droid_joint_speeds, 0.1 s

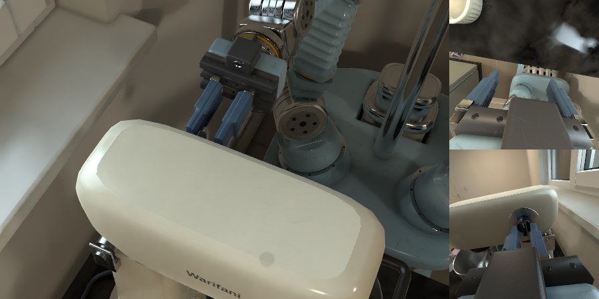R joints -121 29 -124 86 19 19 -13, 521 -194 1046, 100 0 -1, 0 -100 0, 24. L joints -26 13 -2 59 -20 115 17, 424 203 838, 0 0 -100, 0 -100 0, 94. Torso joints 133. Camera 887 -13 1605, -52 -23 -82, -42 91 2

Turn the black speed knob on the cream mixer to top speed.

[0.06, -0.02, 0.05, -0.03, -0.01, -0.01, 0.00, 0.74, 0.00, 0.00, 0.00, 0.00, 0.00, 0.00, 0.00, 0.00, 0.000]
